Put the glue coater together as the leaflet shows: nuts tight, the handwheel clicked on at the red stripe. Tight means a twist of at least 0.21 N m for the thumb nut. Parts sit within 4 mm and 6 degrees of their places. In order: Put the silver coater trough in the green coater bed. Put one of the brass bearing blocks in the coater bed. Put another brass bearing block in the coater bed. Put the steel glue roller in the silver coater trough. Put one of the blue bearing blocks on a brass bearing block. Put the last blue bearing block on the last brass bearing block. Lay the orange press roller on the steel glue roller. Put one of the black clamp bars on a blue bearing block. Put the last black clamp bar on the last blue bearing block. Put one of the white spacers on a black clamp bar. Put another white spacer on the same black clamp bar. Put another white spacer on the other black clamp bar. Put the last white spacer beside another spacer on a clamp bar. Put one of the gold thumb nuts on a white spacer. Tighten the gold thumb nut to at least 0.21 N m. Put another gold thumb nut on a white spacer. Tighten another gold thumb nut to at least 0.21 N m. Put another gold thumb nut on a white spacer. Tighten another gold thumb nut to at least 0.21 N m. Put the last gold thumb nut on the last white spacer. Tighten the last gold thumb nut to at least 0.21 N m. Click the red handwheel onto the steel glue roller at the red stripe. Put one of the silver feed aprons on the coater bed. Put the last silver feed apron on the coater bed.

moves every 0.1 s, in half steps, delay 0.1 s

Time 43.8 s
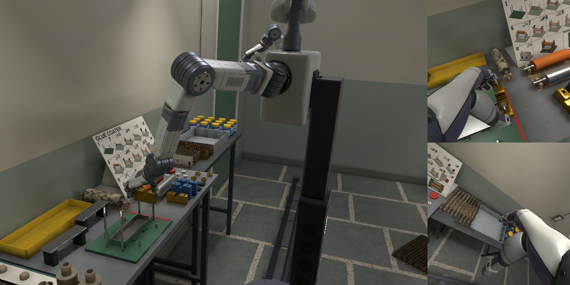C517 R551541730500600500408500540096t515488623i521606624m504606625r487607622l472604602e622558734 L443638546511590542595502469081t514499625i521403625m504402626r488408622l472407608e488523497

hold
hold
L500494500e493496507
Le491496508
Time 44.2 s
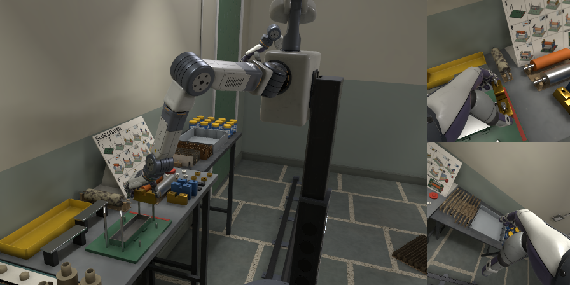C517 R551542730500600500408500540096t515488623i521606624m504606625r487607622l472604602e622558734 L443638546512590542595502469081t514499625i521403625m504402626r488408622l472407608e487523497

L499496501499500501500
hold
hold
hold
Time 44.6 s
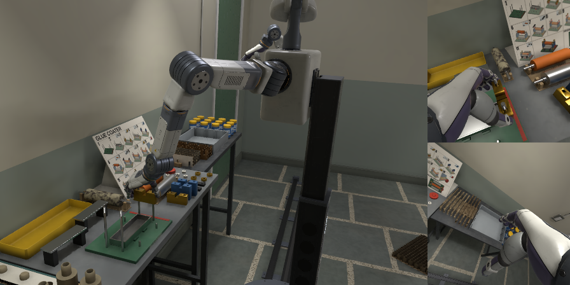C517 R551542730500600500408500540096t515488623i521606624m504606625r487607622l472604602e622558734 L443638546511590541595502469081t515499625i521403625m504402626r488408622l472407608e487523498

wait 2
R501502501e500502503 L500498500e500498500
hold
R501504501 L499498501
L500498500
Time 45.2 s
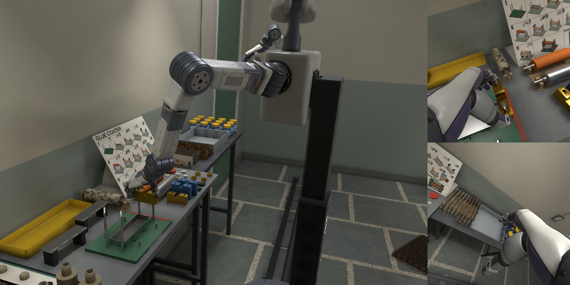C517 R551542730500600500408500540096t515488623i521606624m504606625r487607622l472604602e622558734 L443639546511590541595502470081t515499625i521403625m504402626r488408622l472407608e487523498

R500506500 L500500500
R500506500e500504500 L500502500e501506499
R501506501 L499504501e501508499
R501506501 L500502500e501508499
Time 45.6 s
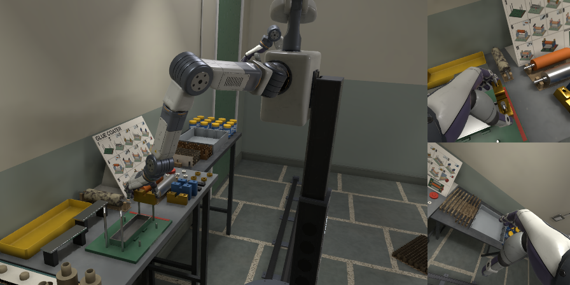C517 R551543730500600500408500540096t515488623i521606624m504606625r487607622l472604602e622559734 L443640546511590541595502469081t515499625i521403625m504402626r488408622l472407608e487524498

R501506501 L500502500e500506500
R500506500 L500504500e500508500
R500508500 L500504500e500508500
R501508501 L500504500t502467498i500524501m500512500e501508499
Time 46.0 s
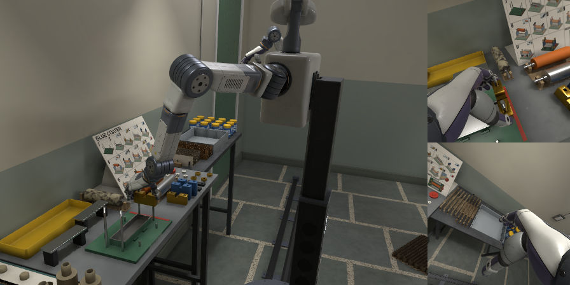C517 R551544730500600500408500540096t515488623i521606624m504606625r487607622l472604602e622561734 L443641546511590541595502470081t515499625i521403625m504402626r488408622l472407608e487525498

R501508501 L500504500e501508499
R501508501 L500504500e500510500
R500508500 L500504500e500510500
R501510501 L500506500e500510500
